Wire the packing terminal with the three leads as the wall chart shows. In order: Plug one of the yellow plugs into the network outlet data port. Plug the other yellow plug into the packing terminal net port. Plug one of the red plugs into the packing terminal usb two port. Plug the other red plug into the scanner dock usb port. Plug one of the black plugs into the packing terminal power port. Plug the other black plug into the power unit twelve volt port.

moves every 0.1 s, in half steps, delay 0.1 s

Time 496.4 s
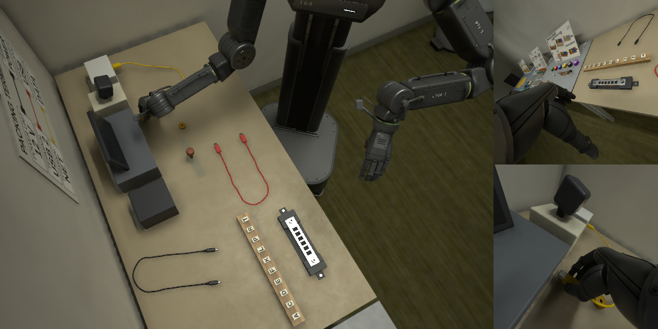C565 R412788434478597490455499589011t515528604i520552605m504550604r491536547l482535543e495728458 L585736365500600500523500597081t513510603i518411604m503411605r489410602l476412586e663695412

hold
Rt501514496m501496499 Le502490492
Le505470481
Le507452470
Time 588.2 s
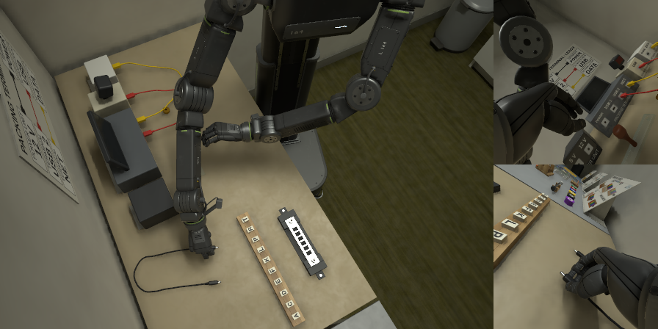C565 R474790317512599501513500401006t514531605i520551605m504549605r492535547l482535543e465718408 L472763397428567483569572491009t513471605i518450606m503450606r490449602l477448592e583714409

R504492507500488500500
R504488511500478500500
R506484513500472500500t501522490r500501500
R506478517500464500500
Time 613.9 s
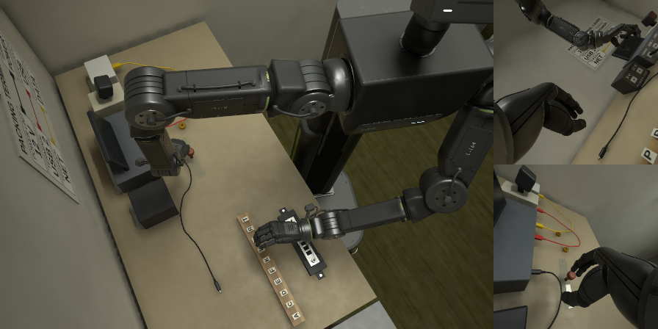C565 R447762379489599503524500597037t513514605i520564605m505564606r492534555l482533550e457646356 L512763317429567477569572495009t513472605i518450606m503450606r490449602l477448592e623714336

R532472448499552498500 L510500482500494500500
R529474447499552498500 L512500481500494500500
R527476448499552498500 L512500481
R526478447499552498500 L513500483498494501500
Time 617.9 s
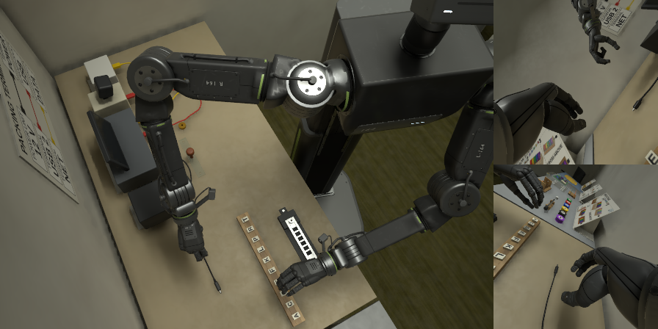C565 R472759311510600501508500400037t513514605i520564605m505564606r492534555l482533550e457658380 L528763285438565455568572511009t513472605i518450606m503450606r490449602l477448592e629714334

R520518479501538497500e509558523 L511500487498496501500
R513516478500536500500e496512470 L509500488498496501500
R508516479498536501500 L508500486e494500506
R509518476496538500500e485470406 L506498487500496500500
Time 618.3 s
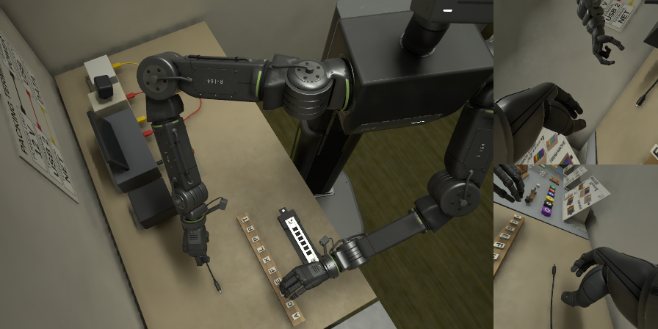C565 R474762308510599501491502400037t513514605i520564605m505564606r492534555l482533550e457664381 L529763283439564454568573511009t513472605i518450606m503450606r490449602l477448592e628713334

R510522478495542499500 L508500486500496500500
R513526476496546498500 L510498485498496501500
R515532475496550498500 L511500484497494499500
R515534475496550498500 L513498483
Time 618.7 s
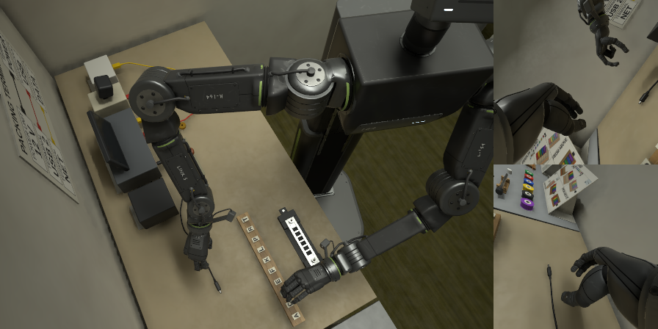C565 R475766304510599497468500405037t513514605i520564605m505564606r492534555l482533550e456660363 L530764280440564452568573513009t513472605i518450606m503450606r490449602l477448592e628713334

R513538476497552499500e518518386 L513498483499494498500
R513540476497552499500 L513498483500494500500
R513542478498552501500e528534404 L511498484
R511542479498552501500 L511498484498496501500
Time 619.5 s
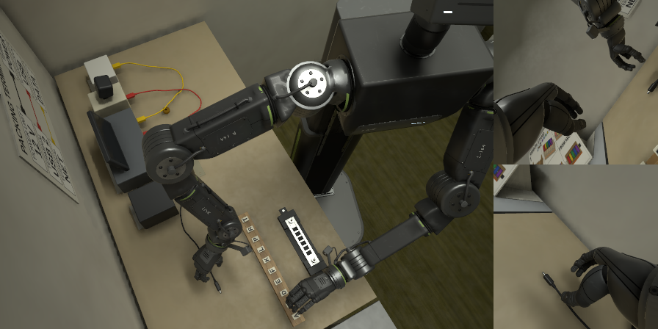C565 R478779296508599490423499436037t513514605i520564605m505564606r492534555l482533550e464670335 L533764274443564449567573516009t513472605i518450606m503450606r490449602l477448592e627713333

R510532485500540500500e526542473 L509498488
R509524488500532500500 L506500491
R508516493500522500500 L506498494498498501500
L503498498
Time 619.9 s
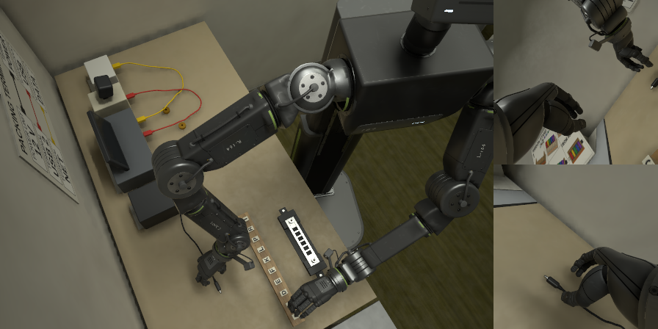C565 R479784294506599489412500452037t513514605i520564605m505564606r492534555l482533550e467676331 L534764272444564447567572517009t513472605i518450606m503450606r490449602l477448592e627712333

R502502499
hold
hold
hold
hold
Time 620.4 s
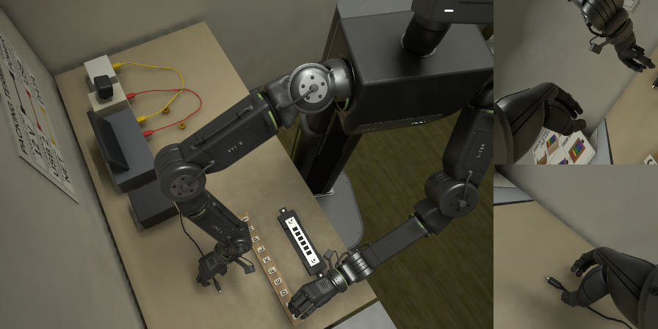C565 R479785293506599489411500454037t513514605i520564605m505564606r492534555l482533550e468676331 L534764272444564447567573517009t513472605i518450606m503450606r490449602l477448592e626712333

hold
R502504499
R501512495e504516500
R505522490500498500500
R505532485e513534499
R507538484
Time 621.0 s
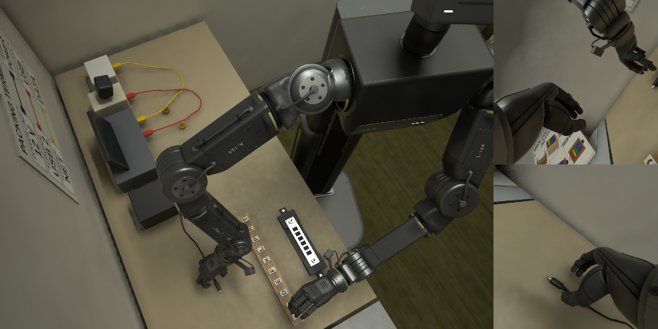C565 R479788292506599489412500453037t513514605i520564605m505564606r492534555l482533550e469679330 L534764272444564447567573517009t513472605i518450606m503450606r490449602l477448592e627713333

R505540490
R505536492498498501500
R504528495
R503518498
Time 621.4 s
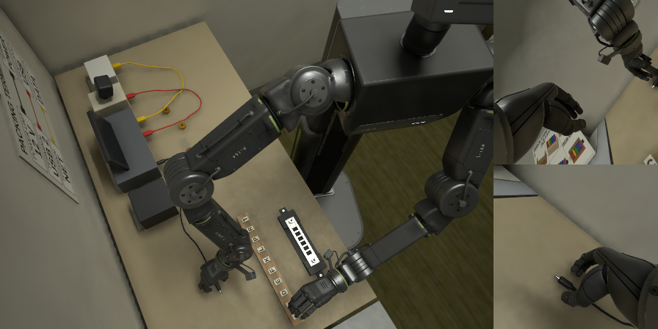C565 R480794290506599489412500453037t513514605i520564605m505564606r492534555l482533550e472684329 L534764272444564447567573517009t513472605i518450606m503450606r490449602l477448592e626712333

hold
hold
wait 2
R502500503e497506507
hold
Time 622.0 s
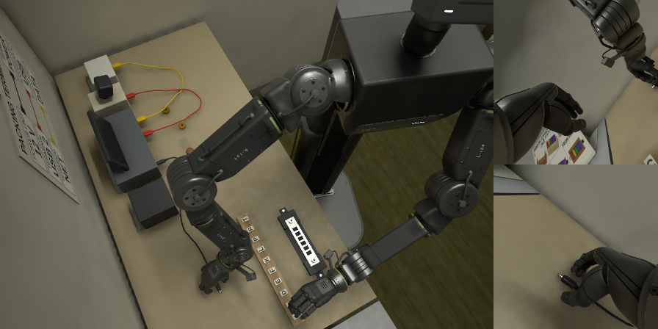C565 R480795289506599489412499452037t513514605i520564605m505564606r492534555l482533550e473686329 L534764272444564447567573517009t513472605i518450606m503450606r490449602l477448592e626712333

R502502503
R504504502e501510509
hold
R503504501
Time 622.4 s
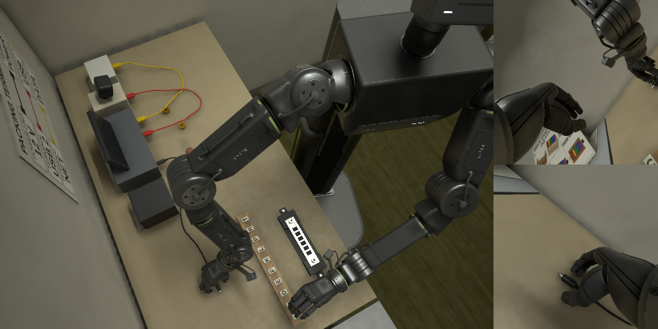C565 R480796290506599489412499453037t513514605i520564605m505564606r492534555l482533550e472687330 L534764272444564447567573517009t513472605i518450606m503450606r490449602l477448592e627713333

hold
hold
Rm500501500
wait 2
Rt500505500i500496500m500496500
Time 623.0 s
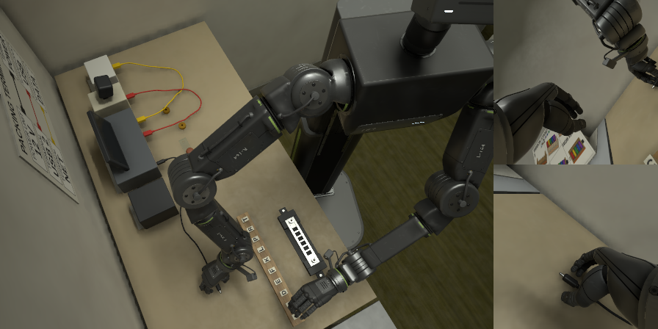C565 R480796289505599489412499453037t513514605i520564605m505564605r492534555l482533550e473687331 L534764272444564447567573517009t513472605i518450606m503450606r490449602l477448592e626712333

hold
Rt499505500i500496500m500496500
Rt499505499i500496500m500496500
Rt500505500i500496501m500496501
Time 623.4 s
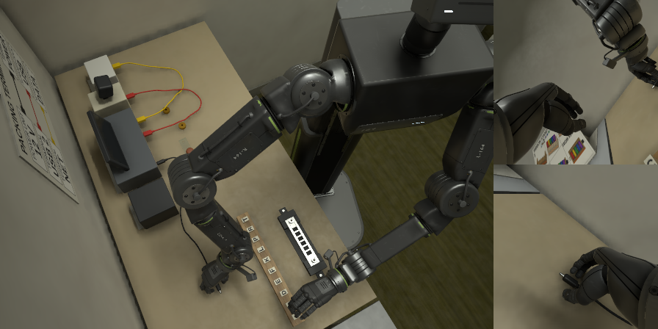C565 R480796289505599489412499452027t512520605i520559605m505560605r492534555l482533550e473687331 L534764272444564447567573517009t513472605i518450606m503450606r490449602l477448592e626712333

Rt500504500i500496500m500496500
Rt500503500i500495500m500496500
Rt500504500i500494500m500495500
Rt500504500i500495500
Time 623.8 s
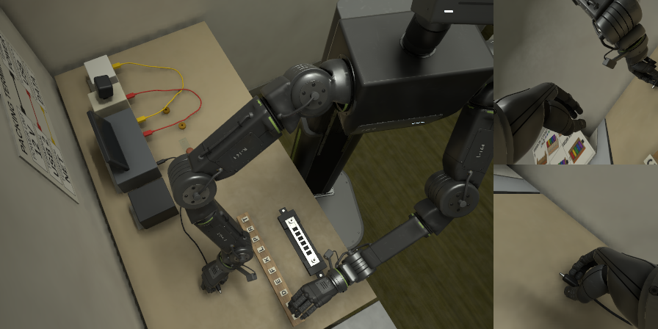C565 R480796289505599489412499452015t513525604i520552606m505554605r492534555l482533550e473687331 L534764272444564447567573517009t513472605i518450606m503450606r490449602l477448592e626712333

Rt500504500i500494500m500496501
Rt500504500i500494500m500496501
Rm500495500
Rt500499500i500500499m500495500
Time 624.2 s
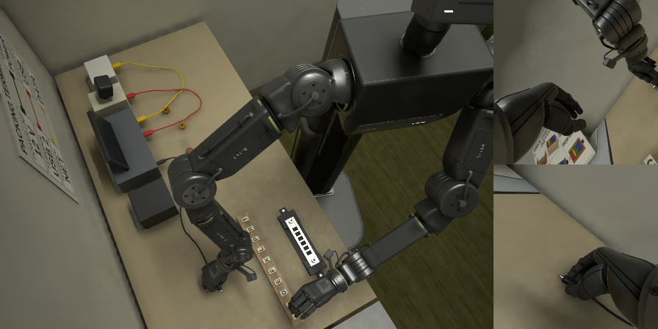C565 R480796289505599489412499453009t512527605i520549606m505550606r492534555l482533550e473687331 L534764272444564447567573517009t513472605i518450606m503450606r490449602l477448592e626712333

Rt500505498i499495498m500498499
Rt501515495i498492497m500496498r500500498l500500499
Rt502523491i498488496m500493496l500500498
Rt503524490i498488495m499491495r500500497
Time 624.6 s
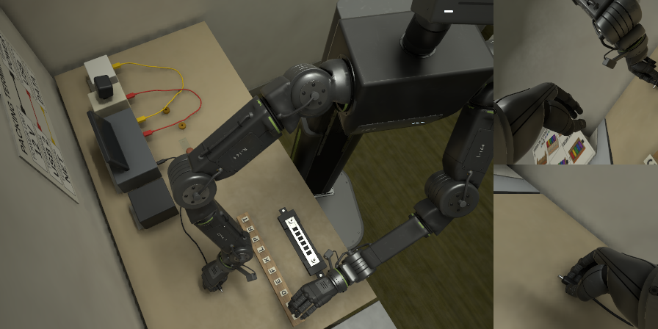C565 R480796289505599489412499452007t512528604i520547606m506549605r492534554l482533549e473687331 L534764272444564447567573517009t513472605i518450606m503450606r490449602l477448592e626712333

Rl501500498
Ri497488495r500500498l501500498
R502498503r500500498
R501494502500502500500r500500498l500500498
R501490502
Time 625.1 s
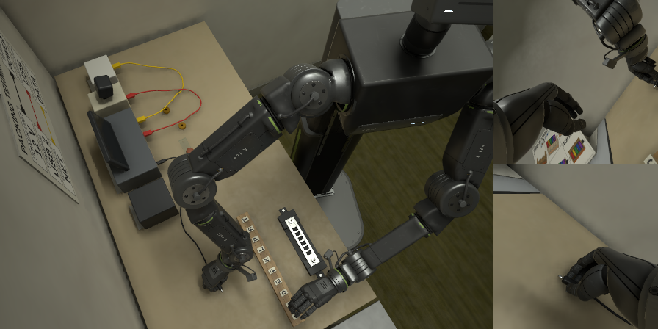C565 R481796289506599489412499453006t512529604i521547605m505549605r492534551l483533546e473687331 L534764272444564447567573517009t513472605i518450606m503450606r490449602l477448592e626712333

R499486503r500500498l500500498
R500482504500502500500
R500480504500504500500
R502478503t504523491r500501498l500501499
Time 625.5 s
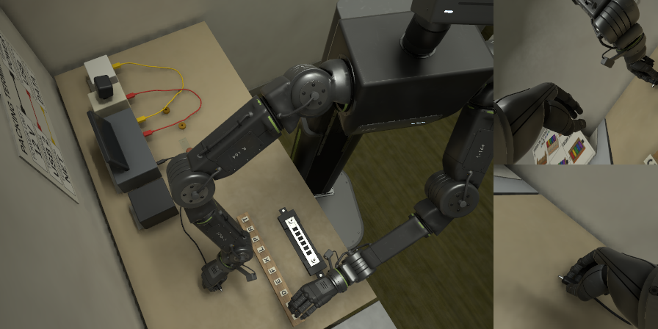C565 R480794290505599489411500454006t512529604i521547605m505549605r492534549l483533544e471686331 L534764272444564447567573517009t513472605i518450606m503450606r490449602l477448592e627713333

R500478504500504500500
R502480503
R502482503500502500500
hold
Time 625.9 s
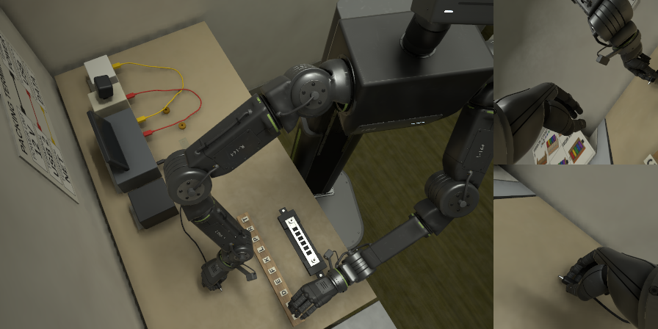C565 R480791290505599489411500455006t512529604i521547605m505549605r492535548l482534543e470684332 L534764272444564447567573517009t513472605i518450606m503450606r490449602l477448592e627712333

R501490502i496487495r499501499l500501499
hold
hold
hold
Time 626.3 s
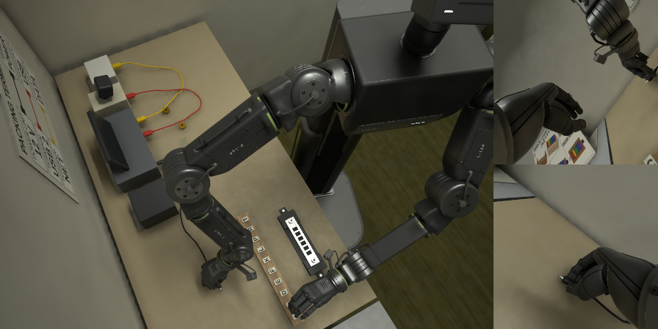C565 R480790290505599489410500456007t512529604i519547606m504549605r491536547l482535542e470683332 L534764272444564447567573517009t513472605i518450606m503450606r490449602l477448592e627712333

hold
R502496511500504500500 L500498504
R501492521500508500500 L500498507500502500500
R498486536500514500500 L496498512
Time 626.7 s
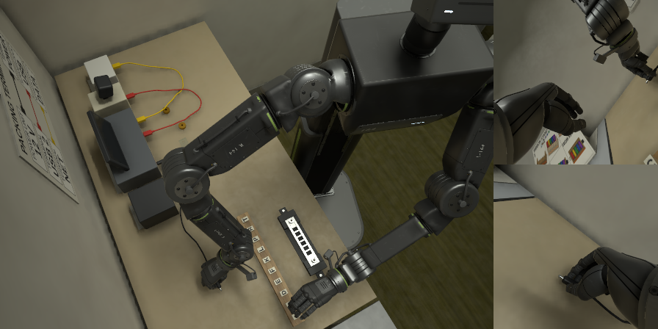C565 R480790291505599489410500457007t512529604i519548606m504549605r491536547l482535542e469683333 L534764272444564447567573517009t513472605i518450606m503450606r490449602l477448592e627713333

R496480551500520500500 L495498515502504499500
R494474564500524500500 L492498519502506499500
R497470572500528500500 L492498521503508501500
R496470575500530500500 L491496524501508502500
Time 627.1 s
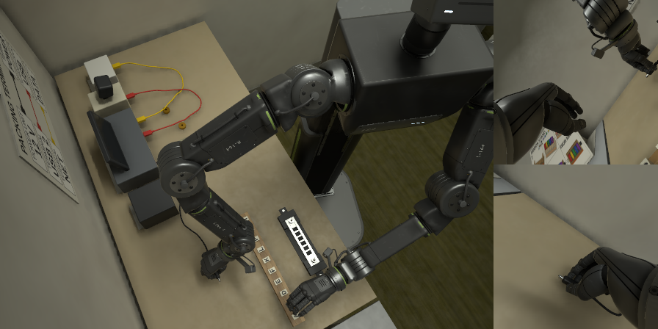C565 R479786299504599488405500468007t512529604i519548606m504549605r491536547l482535542e467681336 L533764274443564449568572515009t513472605i518450606m503450606r490449602l477448592e627712333

R496474575500532500500 L490496522501508502500
R493480577500532500500 L488498523500508500500
R491486578500534500500 L488496523500508500500
R489492582500534500500e485504544 L488496523500508500500
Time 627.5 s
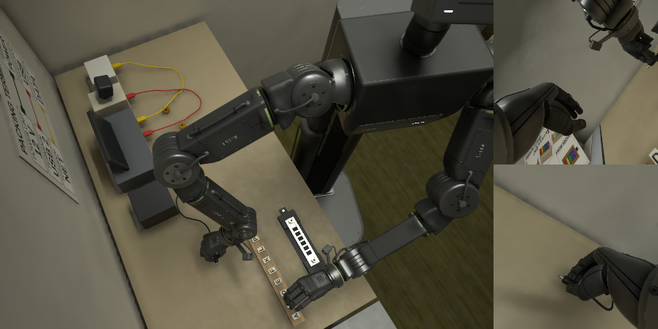C565 R478783311502599487401500485007t512529604i519548606m504549605r491536547l482535542e464678340 L531764277440564452568572513009t513472605i518450606m503450606r490449602l477448592e627712332

R487498583500536500500e484514566 L490496522503508501500
R485498584500536500500e482520586 L491496524
R482496583500538500500e485520595 L491496524503506501500
R480496582501538502500e488520601 L491496524500506500500
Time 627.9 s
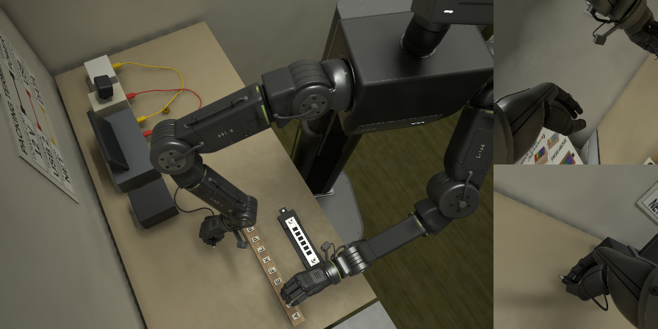C565 R476783325500599487400501507006t512529604i519548606m504549605r491536547l482535542e461681351 L529763281439565455568572511009t513472605i518450606m503450606r490449602l477448592e627712332

R477496582501540502500e494518602 L490496522500508500500
R474496581501540502500e498514602 L490498522500508500500
R470496579499540503500e502510599 L490498522501508502500
R468498575499540503500e505508593 L490498522503508501500
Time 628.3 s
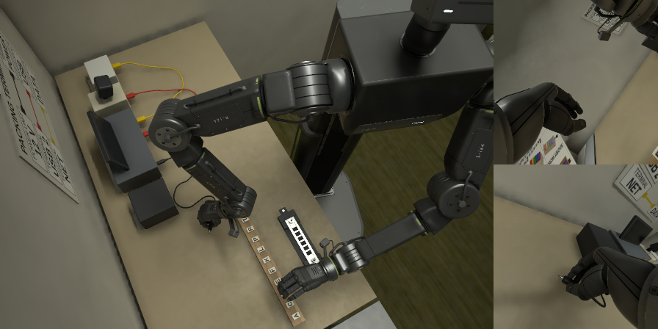C565 R473783335498599488403501525006t512529604i519548606m504549605r491536547l482535542e461683366 L527763284437565457568572509009t513472605i518450606m503450606r490449602l477448592e627712332

R468500571499540503500e509508588 L489498521503508501500
R470500567499540503500e512508582 L487498522502508499500
R472500566499540503500e516508577 L487500522500508500500
R473502563499540503500i498486494m500492497r500501500e517508571 L488498523500508500500
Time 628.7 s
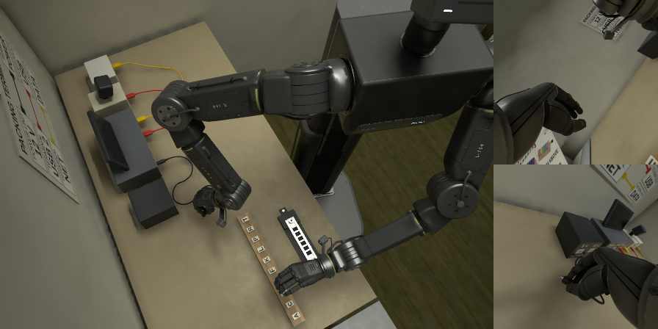C565 R468783346495599489411500545006t512529604i519547606m504549605r491536547l482535542e462684379 L525763287435565461569572506009t513472605i518450606m503450606r490449602l477448592e626711331

R472504559500540500500e518508564 L490498522501508502500
R473506556500538500500 L490498522503508501500
R474506553500538500500e519508551 L490498522
R473506549499538503500 L487498522502506499500
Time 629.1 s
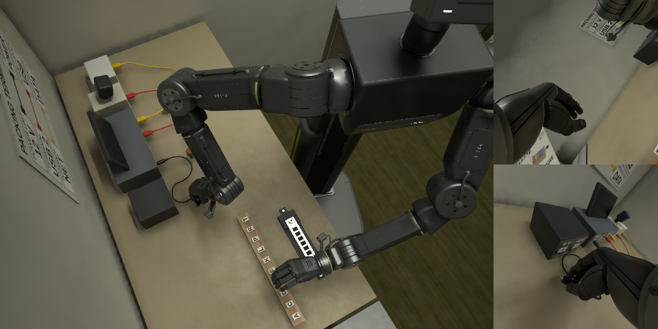C565 R463784355492599491424500565006t512529604i521547606m505549605r491536547l482535542e465685389 L523763291433565464569572504009t513472605i518450606m503450606r490449602l477448592e625711331

R474506546499538503500m500490495e523512547 L488498523500508500500
R475508548499538503500 L487498522500508500500
R475508548501540502500e524514539 L487498522500508500500
R477510547501540502500 L489498521503508501500
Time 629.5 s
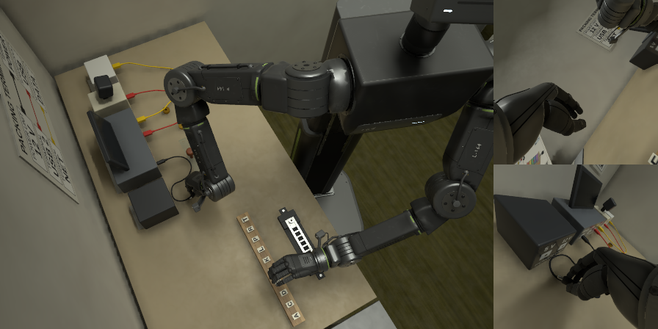C565 R459785362490599492437500577006t512529604i521547606m506549605r491536547l482535542e468687395 L521763294432565467569572502009t513472605i518450606m503450606r490449602l477448592e624710331

R476510545500538500500 L489496521503508501500
R477510544500536500500e521512527 L489496521
R478508541500532500500 L491496520500506500500
R482506536501528502500 L492498519500506500500
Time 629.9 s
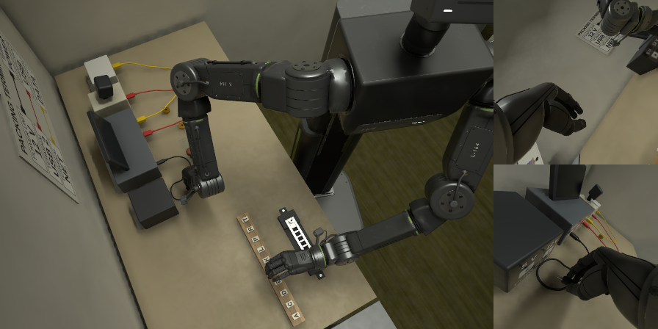C565 R456787368489599495453500588006t512529604i521547606m506549605r491536547l482535542e471689400 L519763297431566470569573500009t513472605i518450606m503450606r490449602l477448592e622709330

R487504529499522503500t505522490 L495498515
L496498509
hold
R500500504500502500500
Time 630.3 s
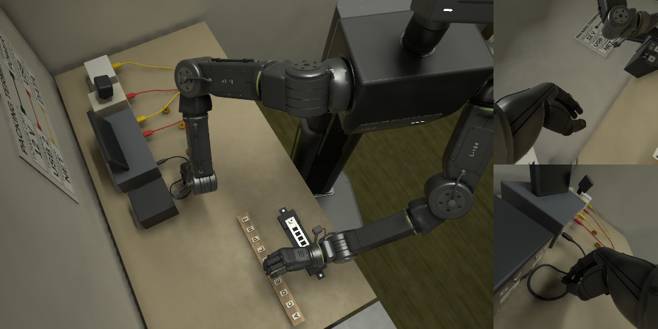C565 R454788372487599495462499592006t512529604i521547606m506549605r491536547l482535542e473689401 L518763298430566471569573499009t513472605i518450606m503450606r490449602l477448592e622708330

hold
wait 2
R498498501499502498500
R493498500496502498500
R486498497493502497500
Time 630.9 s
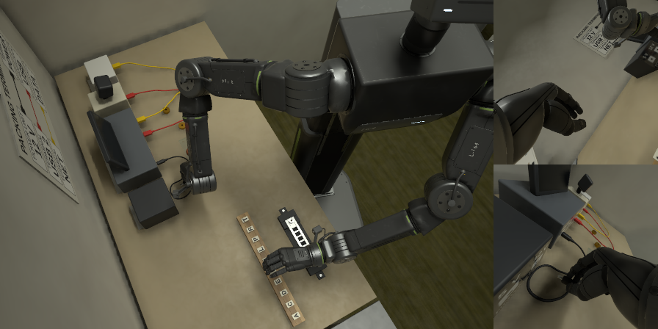C565 R453788372488599495463500593006t512529604i521547606m506549605r491536547l482535542e473689402 L518763298430566471569573499009t513472605i518450606m503450606r490449602l477448592e621708330

R481500495492502498500
R474500492489502497500t506522491i496486494
R472498491488502496500
R472498491488502496500
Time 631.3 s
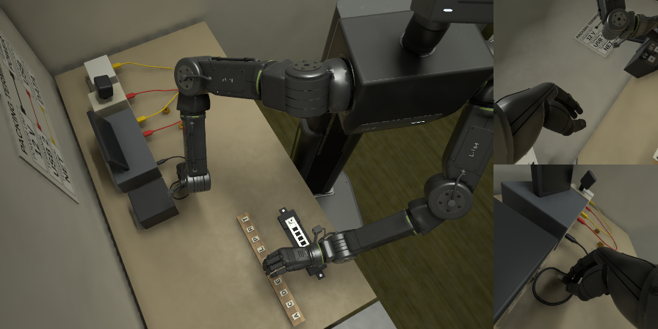C565 R450788371490599491464505593006t513529604i520547606m506549605r491536547l482535542e473688402 L518763298430566471569573499009t513472605i518450606m503450606r490449602l477448592e621708330

R474496492488502496500e506502510
R478496495
R483498499493502497500e514512512
R488498500
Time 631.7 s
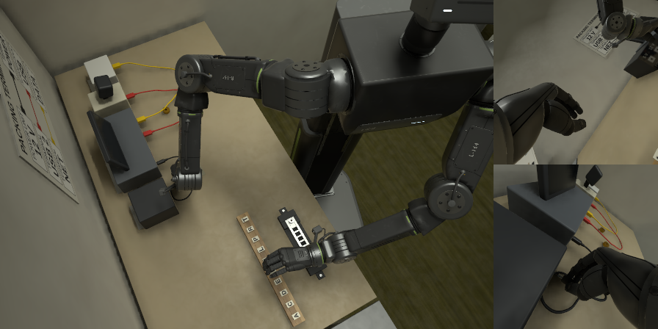C565 R446788369492599485465511593006t514529604i520547606m506548605r491536547l482535542e473689403 L518763298430566471569573499009t513472605i518450606m503450606r490449602l477448592e622708329

hold
R500498500498500501500t503522491m499492497
hold
hold
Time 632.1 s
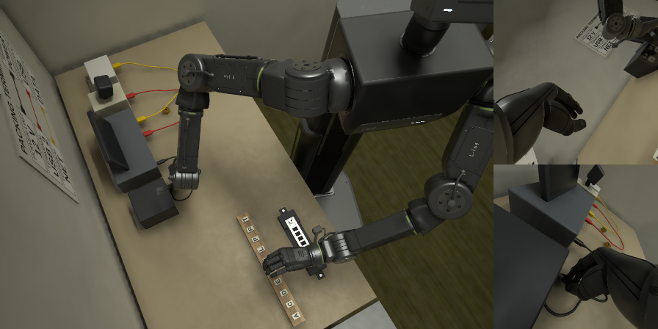C565 R445788369492599485465512593006t514529604i520547606m506548605r491536547l482535542e474689404 L518763298430566471569573499009t513472605i518450606m503450606r490449602l477448592e621708330

R501498502
hold
R501498502500498500500e505506504
R500498500499496503500
R502498499498494504500e513512511
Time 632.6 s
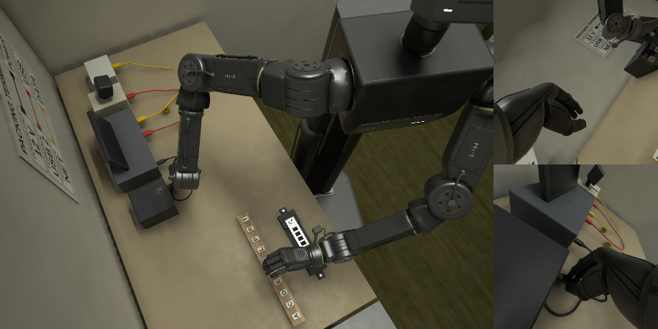C565 R445788369492598484464512593006t514529604i520547606m505548605r491536547l482535542e475690405 L518763298430566471569573499009t513472605i518450606m503450606r490449602l477448592e622708329

R502498499498490504500e517512513
R502498499499488505500
R502498499497488507500e520514514
R500498500499490505500e520514514
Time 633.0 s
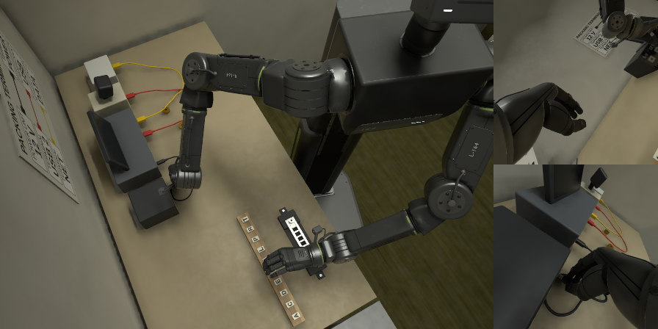C565 R445788368491598483459512590006t514529604i520547606m505548605r491536547l482535542e477691407 L518763298430566471569573499009t513472605i518450606m503450606r490449602l477448592e622708329

R500498500498492504500
hold
Rt502522491i497486494m499492496
hold
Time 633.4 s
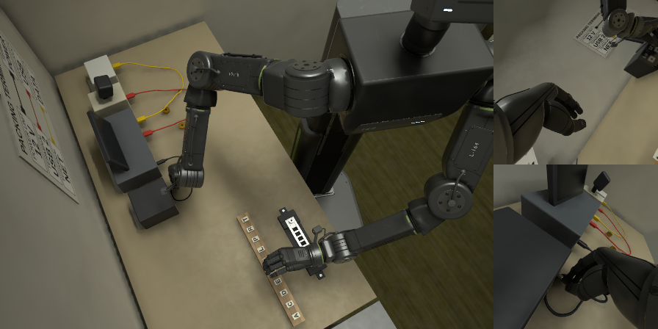C565 R445787368490598482456512589006t513529604i520547606m505548605r491536547l482535542e479693408 L518763298430566471569573499009t513472605i518450606m503450606r490449602l477448592e621708330

hold
hold
R501500502e509510504
Re515516505
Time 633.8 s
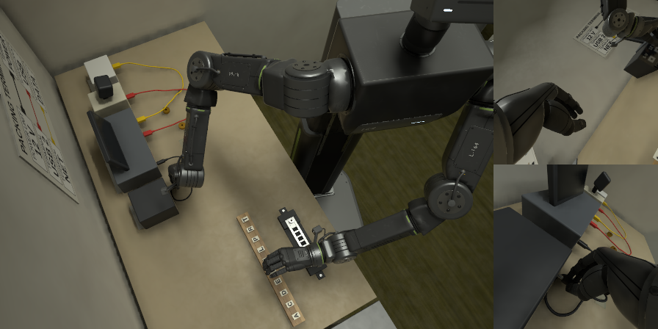C565 R445787368490598482456512589006t513529604i520547606m505548605r491536547l482535542e480693408 L518763298430566471569573499009t513472605i518450606m503450606r490449602l477448592e621708330

R498500501e519518508
R497498499
R496498498e513512502
R495498499
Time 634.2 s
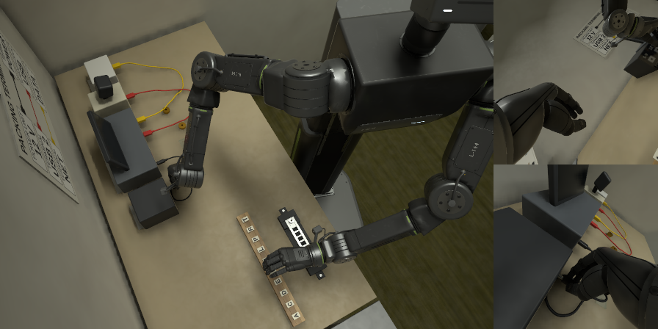C565 R444788368490598482456512589006t513529604i520547606m505548605r491536547l482535542e482695409 L518763298430566471569573499009t513472605i518450606m503450606r490449602l477448592e622708329

hold
R496498500
R497498499
R499498498
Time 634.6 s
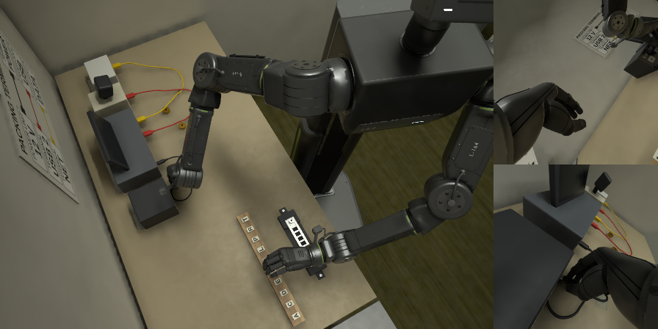C565 R443788368490598482456512589006t512529604i520547606m505548605r491536547l482535542e483696409 L518763298430566471569573499009t513472605i518450606m503450606r490449602l477448592e621708330

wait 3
R499498498
hold
hold
R500498496
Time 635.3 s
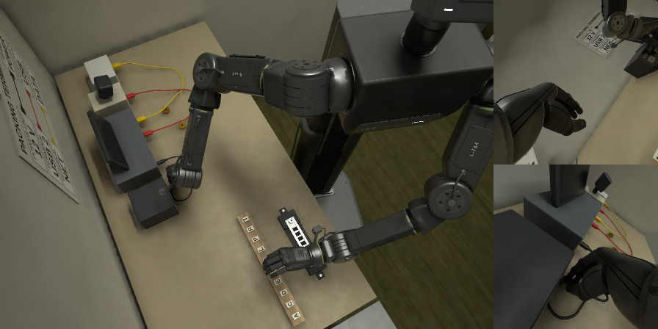C565 R443788368490598482456512589006t512529604i520547606m505548605r491536547l482535542e482696409 L518763298430566471569573499009t513472605i518450606m503450606r490449602l477448592e621708330

hold
R498500497
R498498497
hold
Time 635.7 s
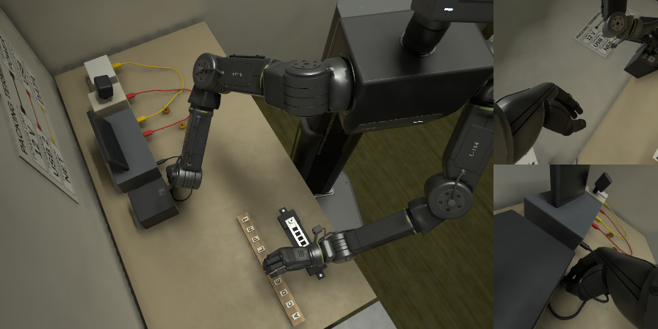C565 R443788368490598482456512589006t512529604i520547606m505548605r491536547l482535542e482696409 L518763299430566471569573499009t513472605i518450606m503450606r490449602l477448592e621708330

hold
R497498495
R496498493
R493498492
R490498492
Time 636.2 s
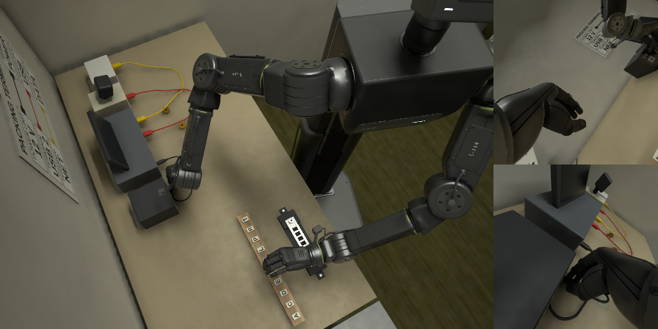C565 R443787367490598482456512589006t512529604i520547606m505548605r491536547l482535542e482696408 L518763299430566471569573499009t513472605i518450606m503450606r490449602l477448592e621708330

R489498490
R488500488
R488500488
R491500489
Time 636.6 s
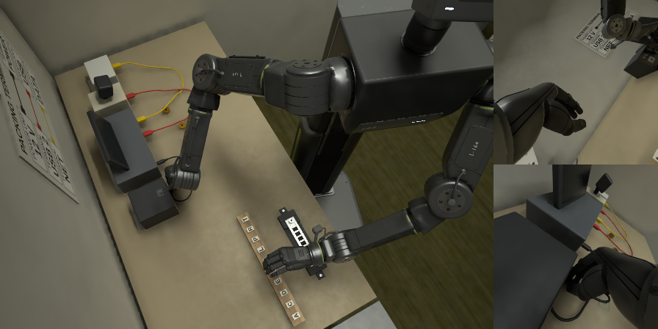C565 R442787367490598482456512589006t511529604i520547606m505548605r491536547l482535542e482696407 L518763299430566471569573499009t513472605i518450606m503450606r490449602l477448592e621708330

hold
R494500490
hold
Rt506521492m500491495
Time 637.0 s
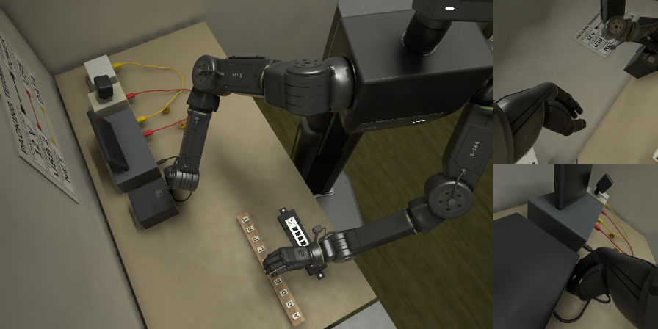C565 R441787367490598482456512589006t511529604i520547606m505548605r491536547l482535542e481697407 L518763299430566471569573499009t513472605i518450606m503450606r490449602l477448592e621708330

hold
hold
hold
hold
